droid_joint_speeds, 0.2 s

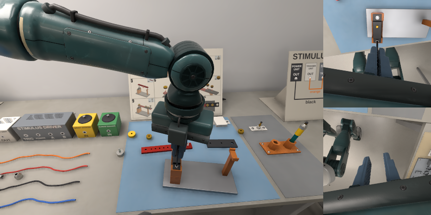R joints 85 114 -46 137 -58 114 13, 179 -396 1080, -1 0 -100, 30 -95 0, 26. L joints 118 3 -101 102 116 -76 70, 325 -69 1008, 0 0 -100, -40 -91 0, 3. Torso joints 359. Base. Head -6 37. Camera 115 -8 1301, 79 -8 -60, -10 -100 0

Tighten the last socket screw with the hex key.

[0.00, 0.01, -0.01, 0.01, 0.00, -0.01, 0.00, 0.76, -0.27, 0.06, 0.23, 0.01, -0.23, -0.23, -1.82, 1.00, 0.003, 0.000, 0.000, 0.00, 0.00, 0.00]
